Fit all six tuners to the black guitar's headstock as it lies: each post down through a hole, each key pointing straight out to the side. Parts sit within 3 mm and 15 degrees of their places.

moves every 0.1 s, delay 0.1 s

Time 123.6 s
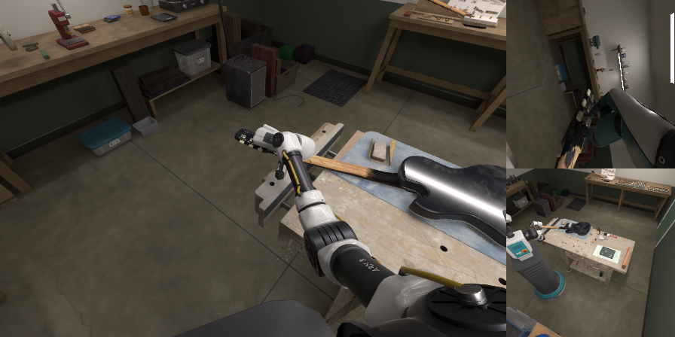C548 R508648416497575566408472527008t515531624i515562626m507544563r490543556l478542551e540615301 E482548

R499500505488498498500
R498501503492499499500
R498502500496499500500i502490497
R498501498498499500500
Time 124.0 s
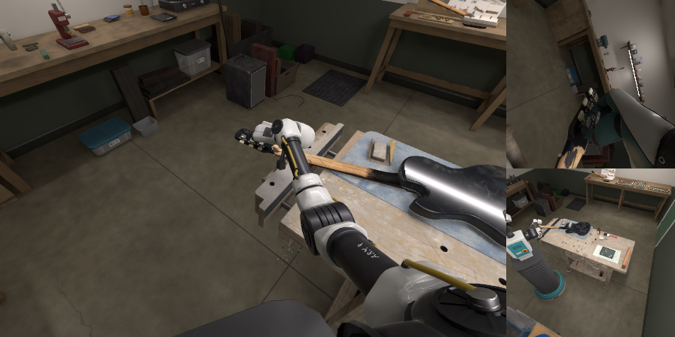C548 R508650418497583556407477528008t515531624i515562626m507544563r490543557l478542551e538609306 E482548

R499499499
hold
hold
Rt501506498i501493498
Rt500502500i500498500
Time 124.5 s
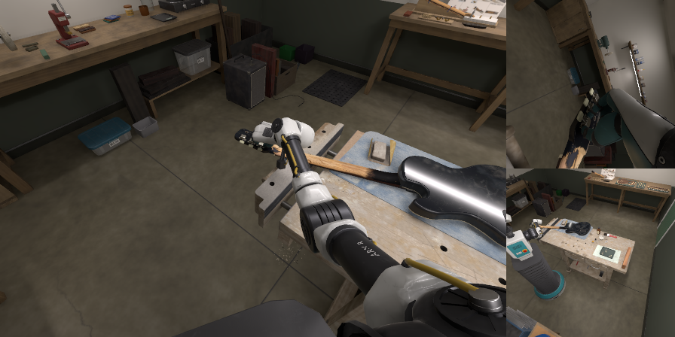C548 R508650418496583555407477528008t515530624i516562626m507544563r490543557l478542551e538608308 E482548

R500499498t500499500i500501500
Rt500497500i500504500
Rt500496500i500504500
hold
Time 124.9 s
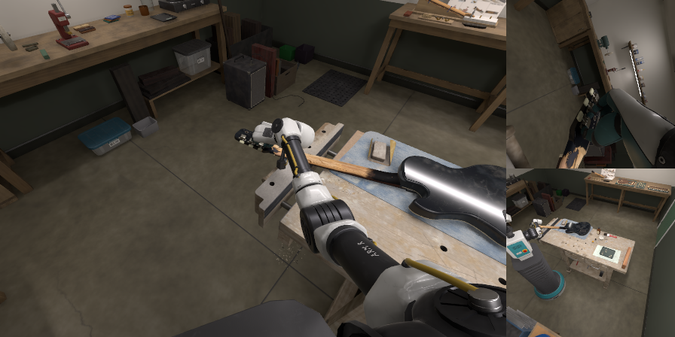C548 R508650418496583555407477528011t515528624i516564626m507545563r490543557l478542551e538609307 E482548

Ri500503500
Ri500503500
R499498499i500503500
R500494499
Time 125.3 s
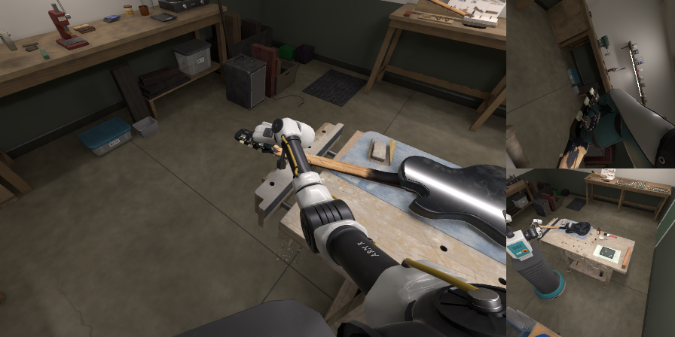C548 R508650418496583555407477528014t515526624i516565625m507545563r490543557l478542551e538609307 E482548

R502489498i499503501
R508481496t500501500
R517475494500501500500m500499504r500498503l500500502
R526474492500504502500i500499500m499500506r500499504l501498505
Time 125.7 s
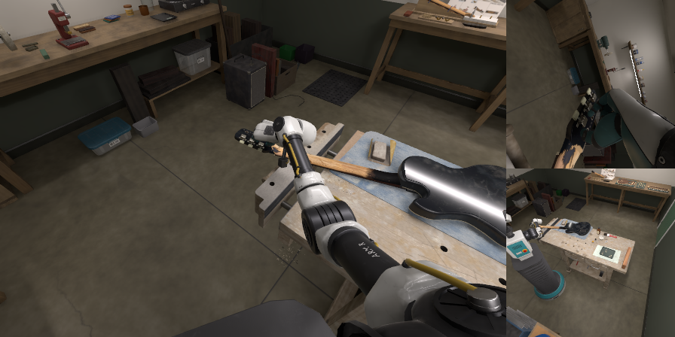C548 R510645417496583555407477528016t515526625i515568626m507544564r490543557l478542551e541610306 E482548

R533477491499508504500t500505500i500494499m499499510r500498509l501497508
R539482489497515508500t501506499i501492498m499500507r500498506
R542483488496521511500t500504500i500496500r500499504
R547485486495525513500t500505499i501494499
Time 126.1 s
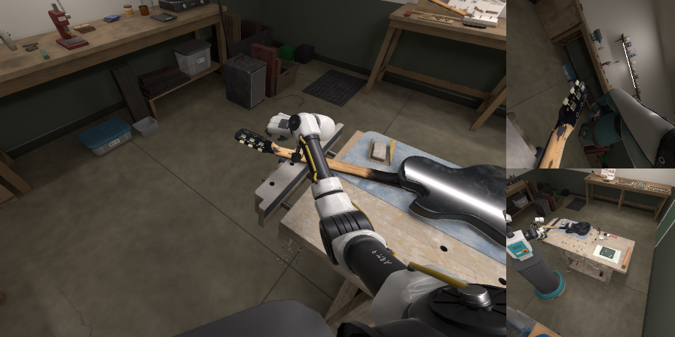C548 R525637413498585553414471543007t515531624i515562625m506543573r490540565l479539559e553615299 E482548

R551484485496527514500t500499500i500501500m500500501
R558486483496528514500t500499500
R560489483495527514500
R563491484495527514500
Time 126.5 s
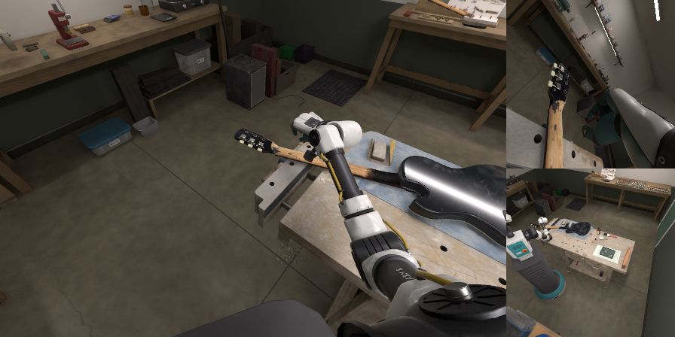C548 R547632407500588548443461572007t515531624i516562625m506544575r490540566l479539559e571616289 E482548

R562492485495527514500
R562493484495528514500
R563494484495528514500
R562494484496528514500
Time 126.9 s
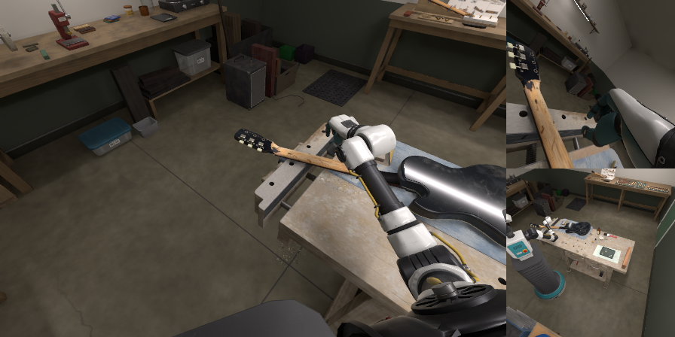C548 R573630401500591541483459590007t515531624i516563625m506544575r490540566l479539559e590609280 E482548

R562495485495528514500
R559497485495528514500
R557498485495528514500
R552499486495528514500
